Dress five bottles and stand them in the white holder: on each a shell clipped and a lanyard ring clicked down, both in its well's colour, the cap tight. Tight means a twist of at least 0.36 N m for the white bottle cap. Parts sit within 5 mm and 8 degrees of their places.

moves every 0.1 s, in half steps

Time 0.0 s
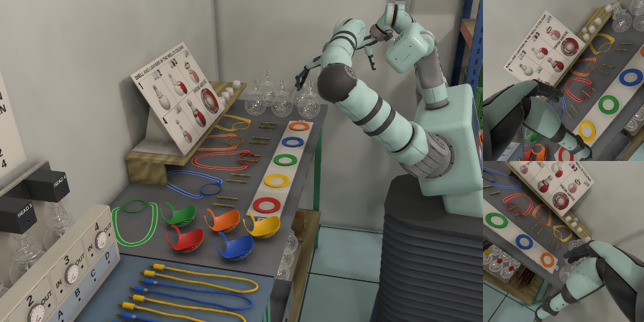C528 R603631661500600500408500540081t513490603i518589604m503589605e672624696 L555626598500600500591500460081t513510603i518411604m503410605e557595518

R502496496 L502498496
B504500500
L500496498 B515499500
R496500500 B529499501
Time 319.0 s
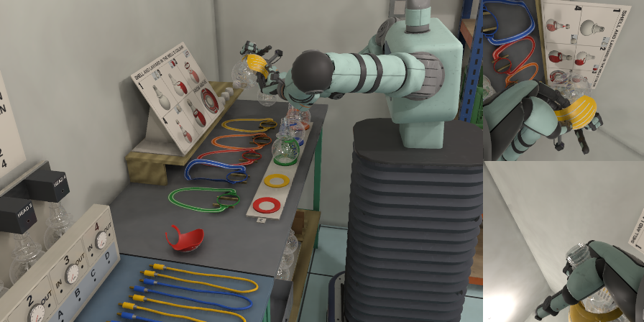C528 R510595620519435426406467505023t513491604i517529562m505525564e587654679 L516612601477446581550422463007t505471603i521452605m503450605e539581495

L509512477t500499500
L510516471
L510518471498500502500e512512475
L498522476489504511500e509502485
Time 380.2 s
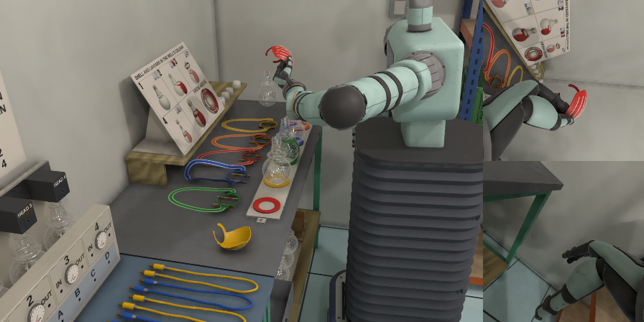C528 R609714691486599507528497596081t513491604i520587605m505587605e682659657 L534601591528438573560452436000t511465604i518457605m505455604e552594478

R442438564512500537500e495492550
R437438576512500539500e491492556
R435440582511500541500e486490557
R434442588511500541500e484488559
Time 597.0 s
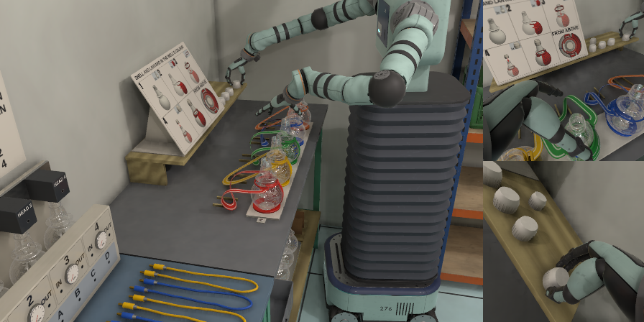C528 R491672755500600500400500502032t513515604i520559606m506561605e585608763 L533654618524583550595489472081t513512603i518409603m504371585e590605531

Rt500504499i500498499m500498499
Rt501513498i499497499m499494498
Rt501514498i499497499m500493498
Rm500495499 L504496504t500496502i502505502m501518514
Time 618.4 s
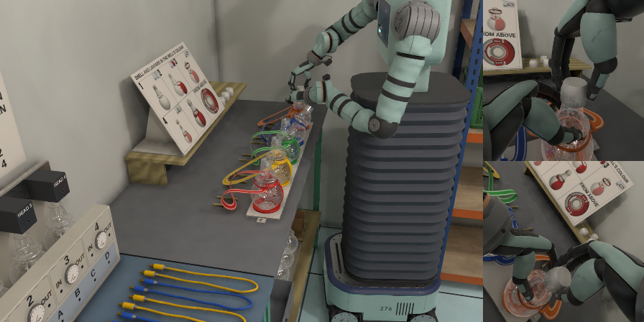C528 R555660691499600500400499504024t499521602i522556605m503558605e599626762 L554672691514564575597508475040t512489605i519441605m505432605e607655588

R500496500500504500500t526540480i495480492
hold
R500498500
Rt519530489i495485494m501487494
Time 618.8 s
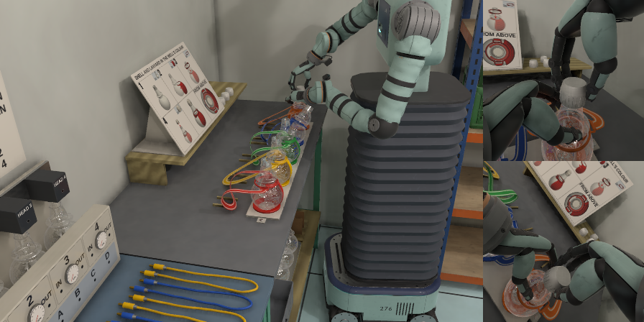C528 R555660691499600500400499504024t502520603i523556605m503557605e599626762 L554672691514564575597508475040t511489605i519441605m506432605e607655588

R500496500t506509499i498496499m501496499
Rt499500500i500501500m500501500
Rt500499500i500501500m499501500
Rt501498500i500502500m499502500
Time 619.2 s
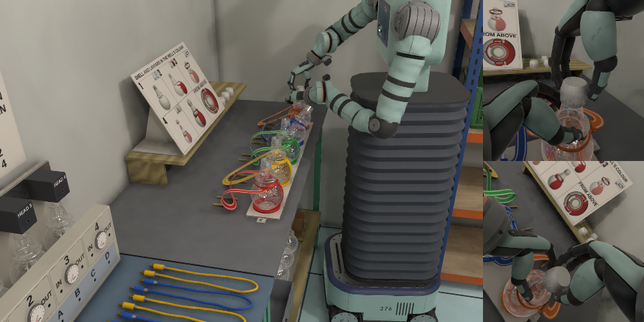C528 R554660692499600500400499504028t500518603i523558605m503559605e599626762 L554672691514564576597508476040t512489605i519441605m505432605e608655588

Rt502498500i500502500m500502500
R502496498t504493500i499506500m500506500
R502494498t509488501i498512500m501511500
R502490500t510487501i498514500m502514500
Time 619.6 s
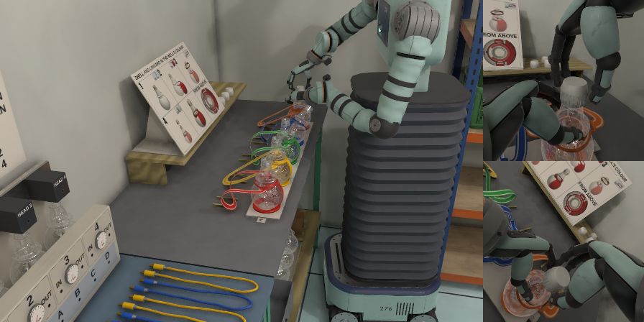C528 R554660692499600500400499505040t504512603i523564605m503564605e599626761 L554672691513564576597509476040t513489605i519441605m505432605e609655589

R502482500t508492501i498509500m502510500
R500474498m502504500
R500466498i499501500
R500458498t501501500
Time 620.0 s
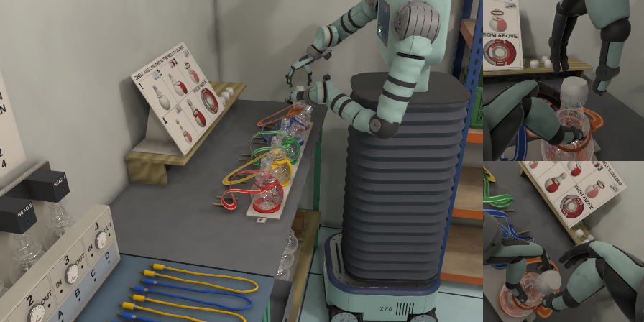C528 R554653692499600500400500505057t511504604i520573605m505573605e597625761 L554672691513564576597509476040t513489605i519441605m505432605e609655589

R492446499500498498500
R476440504500496498500
R441456514500492498500
R408478524500488498500
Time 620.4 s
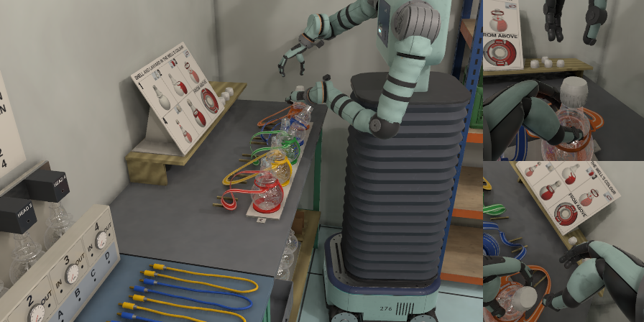C528 R544644694501600500400501500056t512505604i520574605m506573605e592619762 L554672691513564576597509477040t513489605i519441605m505432605e609655589

R390494533500486498500
R383504541500486498500
R385508545500484498500t501500500
R385508545500484500500
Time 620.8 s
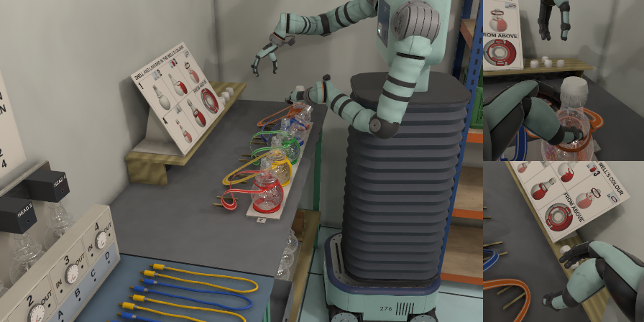C528 R522645702505600500401505490056t512505604i520574605m506573605e588614762 L554672691513564576597509477040t513489605i519441605m505432605e609655589

R385506545502486502500
R387506543502488502500
R393508539500490504500
R402510536500490504500
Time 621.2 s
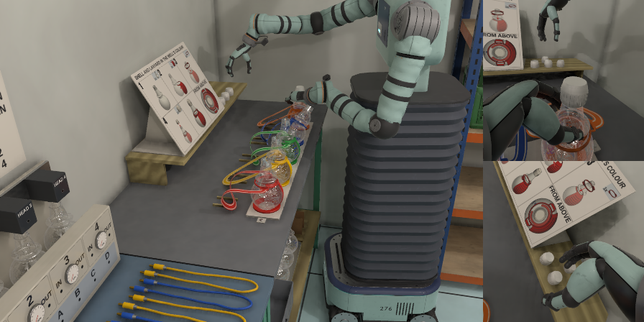C528 R497647711505600501402505481056t513505604i520574605m506573605e579611755 L554672691513564576597509477040t513489605i519441605m505432605e609655589

R412514531500492506500
R426522525499494508500
R447534519501496508500
R467542510501498508500
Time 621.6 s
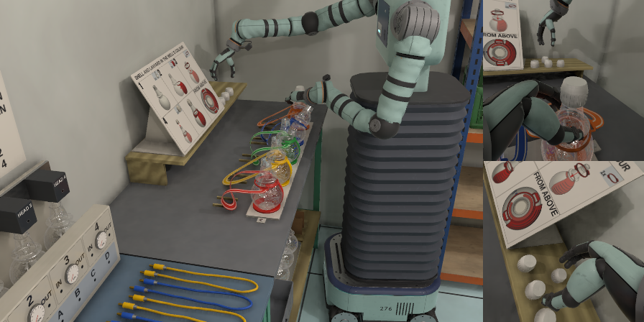C528 R479653717502600500403502475056t513505604i520574605m506573605e572609744 L554672691513564576597509477040t513489605i519441605m505432605e609655589

R486544503
R498538502
R502520500
hold
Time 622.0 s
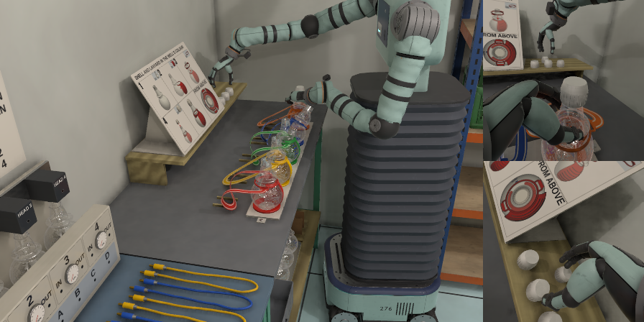C528 R478660718500600500403500475056t513505604i520574605m506573605e571611741 L554672691513564576597509477040t513489605i519441605m505432605e609655589

hold
hold
hold
R504512500 L502500498t503460486i498519493
R506526500 Lt502472494i499509498m500511497
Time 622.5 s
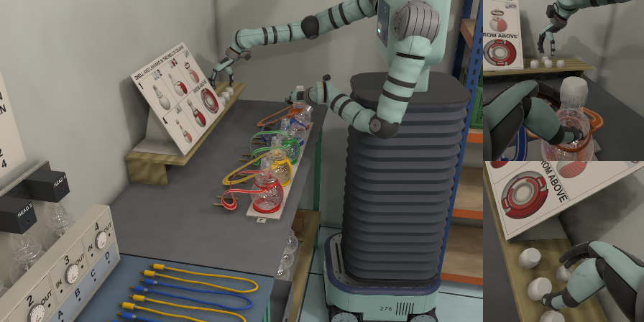C528 R478662718500600500403500475056t513505604i520574605m506573605e571612741 L554672691513564576597509476040t513489605i519441605m505432605e609655589

R506528500 Lt500496500i500491501m500497500
R504524500 Lt500511500i501479500m500488500
R506522500 Lt499515499i501478499m500487500
R506520500 Lt498517499m500487500
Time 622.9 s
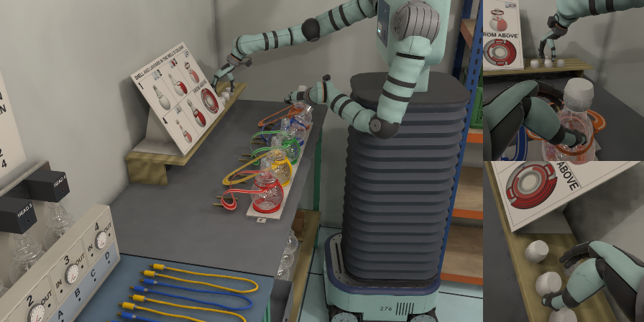C528 R479668718500600500403500475056t513505604i520574605m506573605e572614740 L554673691513564576597508477065t514498605i520421605m505421605e609655589

R504516500 L502496498t498513498i500495500m500495500
R504512500 L500492498m500499500
R504508498 L500482496t499503499m500502500
R504506498 L502474494t500497501
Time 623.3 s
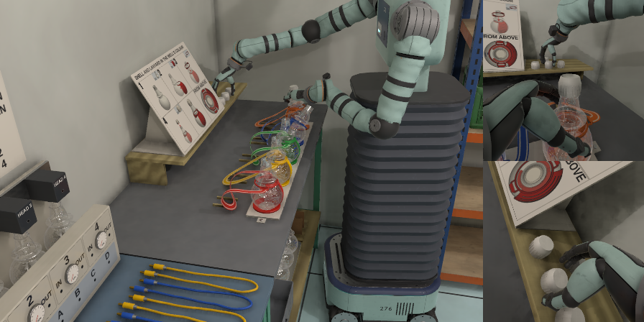C528 R479672719500600500403500475056t513505604i520574605m506573605e572615739 L554670690513564576597508477076t512507603i520419606m505419605e609655588

L502468494t500495501m500501500
L501460492
L499454490e475494486
L497454488e463488480
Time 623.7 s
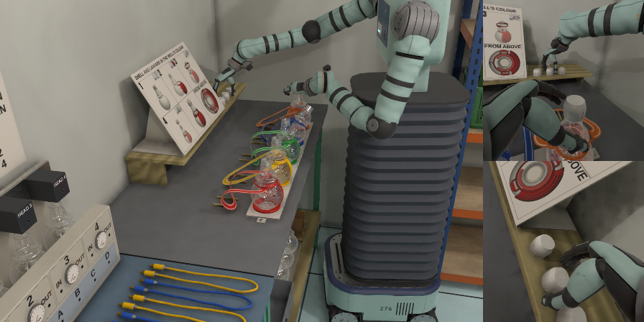C528 R479672719500600500403500475056t513505604i520574605m506573605e572616739 L553662688513564576597509477071t513503604i520419606m505419605e606655587

L499472492t500499500e475492486
hold
hold
L504496500
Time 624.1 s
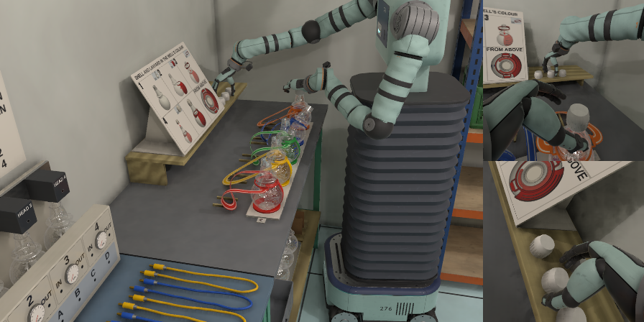C528 R479672719500600500403500475056t513505604i520574605m506573605e572616739 L553660688513564576597508477070t513502604i520419606m505419605e603654585

hold
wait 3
R504496498
L502496498
hold
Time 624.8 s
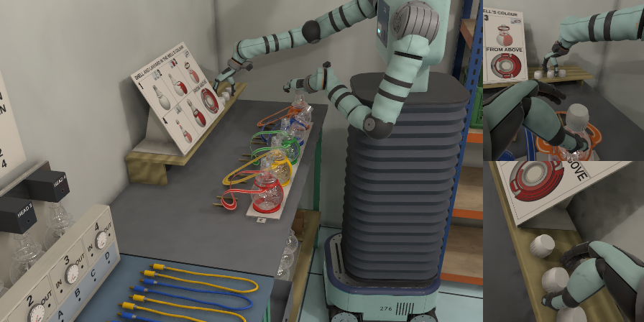C528 R479672719500600500403500475056t513505604i520574605m506573605e572616739 L553659688513564576597508477070t513502604i520419606m505419605e603654585

hold
Rt500507500i500494500m500495500 L505470490502502506500
L510448475501502514500
Rm500495500 L516466443500502524500
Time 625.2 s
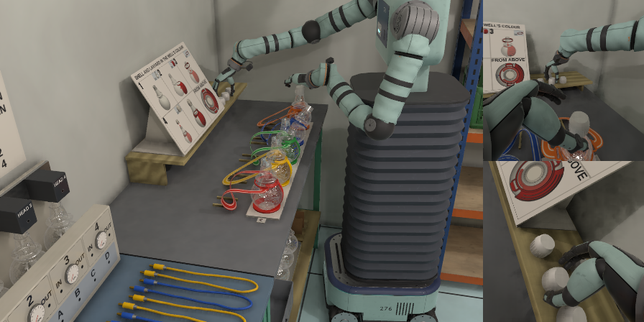C528 R479672719500600500403500475046t513510604i520569605m506569605e572616739 L554653684508565576596516476070t513502604i520419606m505419605e603654583

Rt500505500i500495500m500495500 L522494411498502534500
Rt500504500i500495500m500495500 L525500391496502540500
Rt500504500i500495500m500495500 L523498385494502540500
Rt500504500i500495500m500495500 L521496391492500536500
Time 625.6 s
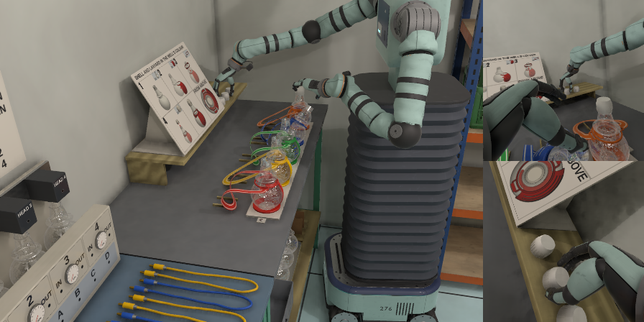C528 R479672718500600500403500475037t513514604i520564605m506564605e572616739 L558653663492567574588539474070t513502604i520419606m505419605e615650561

Rt500504500i500495500m500495500 L518494401492500532500e552452407
Ri500495500m500495500 L517496413492500526500
Rt500499500i500495500m500499500 L517504425495498522500
Rt500501500i499500500m500499500 L511520451495496518500
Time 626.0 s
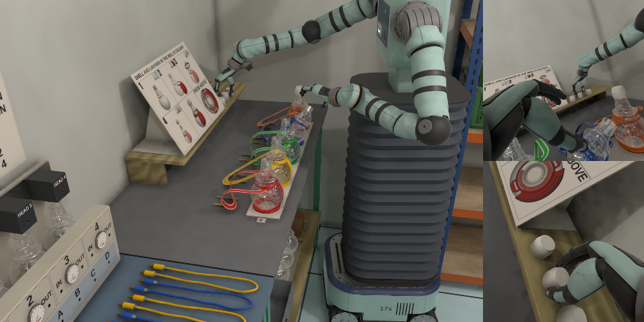C528 R479672718500600501403500475032t513515604i520559605m506561606e572616739 L561653642476568569578556472070t513502604i520419606m505419605e628640544

Rt500509499i499498500m500496499 L503534480495496516500
Rt501518496i499494498m500492497 L496534506497498510500
Rt502521495i499491498m499490497 L493526520
L495512514
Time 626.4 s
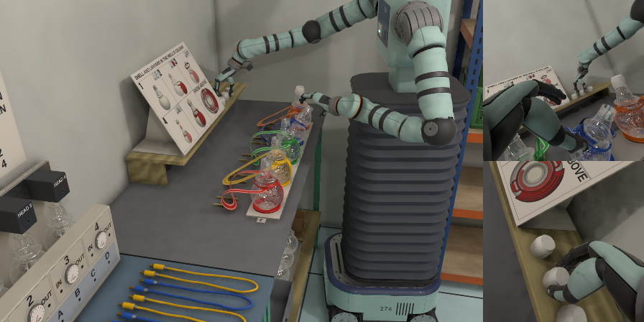C528 R479672718500600501403500475029t513518604i520559605m505560605e572616739 L560660643472568568575560472070t513502604i520419606m505419605e633642547

Rt501520495i499490498m499489497 L500502504
hold
hold
Rm500489496 L503502514494498504500
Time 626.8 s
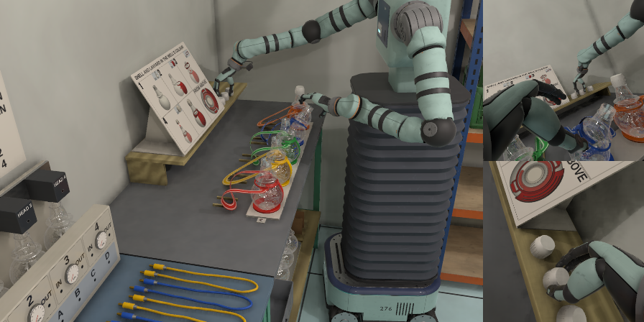C528 R479672718500600501403500475028t513518604i520558605m505559605e572616739 L560661643471568567575560471070t513502604i520419606m505419605e633643548

L504508530486496507500
L504512536483496509500
L504512534484496507500
L504512532486496507500
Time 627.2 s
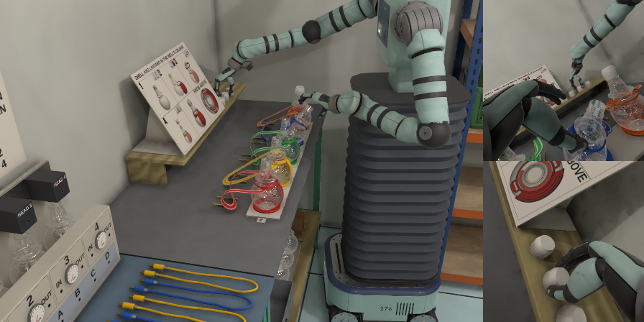C528 R479672718500600501403500475028t513518604i520558605m505559605e572616739 L560664651465574557573560467070t513502604i520419606m505419605e634648556

L502514530488496507500
L496518526492496503500
L493522524
L489524521
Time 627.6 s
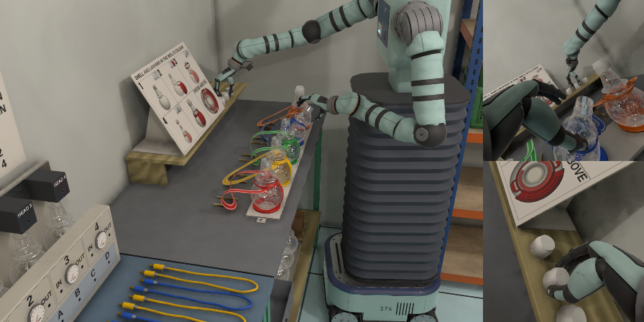C528 R479672718500600501403500475028t513518604i520558605m505559605e572616739 L558669656462576553572560465070t513502604i520419606m505419605e635652565

L489524519
L489524517
L489522515
L493512510
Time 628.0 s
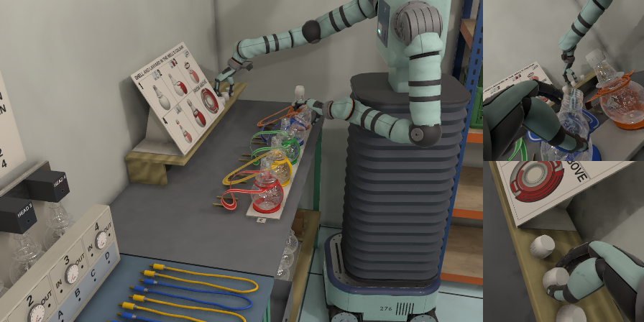C528 R479672718500600501403500475028t513518604i520558605m505559605e572616739 L555675660462576553572560465070t513502604i520419606m505419605e633654570

L500502504
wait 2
Lt500497500i500502500m500503500
Lt500494500i500504500m500505500
Lm500505500
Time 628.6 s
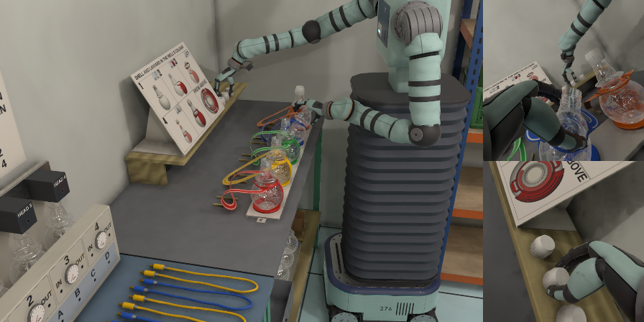C528 R479672718500600501403500475028t513518604i520558605m505559605e572616739 L555675660462576553572560465063t513498604i520422606m505423605e633654570

Lt500495500i500504500m500505500
Lt500495500i500504500m500505500
Lt500495500i500504500m500505500
Lt500495500i500504500m500505500
